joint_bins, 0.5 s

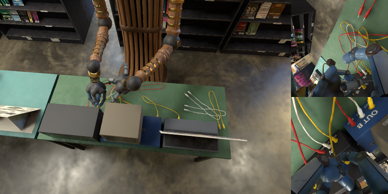R joints -11 -3 8 104 -1 -66 3, 681 -222 926, 58 0 -82, 82 1 58, 0, tips 0 16 152, 10 5 178, 0 -25 111, -10 5 178. L joints 12 24 -41 86 56 -103 -59, 549 -92 1006, -37 -52 -77, 4 82 -58, 25, tips 0 22 163, 146 0 157, 0 -23 163, -146 0 158. Torso joints 588. Base. Camera 1104 189 2061, -41 -7 -91, -10 99 -3

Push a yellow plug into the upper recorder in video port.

128 126 128 130 128 128 129 0 128 128 128 130 118 130 128 128 128 124 118 131 128 128 128 129 128 128 128 34 128 128 128 128 128 128 128 128 128 128 128 128 128 128 128 128
